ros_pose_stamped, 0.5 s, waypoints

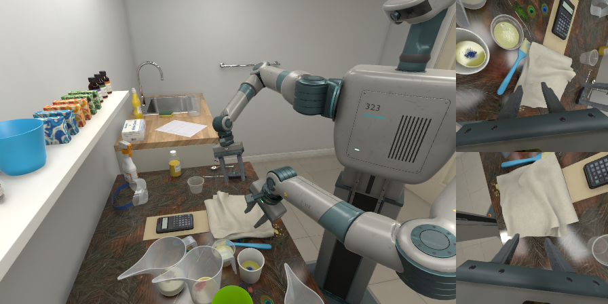R 96 -518 895, 8 31 -95, 34 -90 -27, 68. L 275 -326 901, -19 -41 -89, -30 -84 45, 51. Camera 862 -38 1508, -73 -50 -46, -56 83 0
right_pose: {position: {x: 0.0961, y: -0.5177, z: 0.8946}, orientation: {x: -0.973, y: -0.162, z: -0.067, w: 0.147}}
right_gripper: {position: 0.0679}
left_pose: {position: {x: 0.2753, y: -0.3261, z: 0.9009}, orientation: {x: 0.957, y: -0.173, z: -0.060, w: 0.226}}
left_gripper: {position: 0.0506}

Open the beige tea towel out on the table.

right_pose: {position: {x: 0.0324, y: -0.4830, z: 0.8868}, orientation: {x: -0.915, y: -0.315, z: -0.174, w: 0.182}}
right_gripper: {position: 0.0796}
left_pose: {position: {x: 0.2764, y: -0.3107, z: 0.9134}, orientation: {x: 0.955, y: -0.190, z: -0.052, w: 0.220}}
left_gripper: {position: 0.0535}
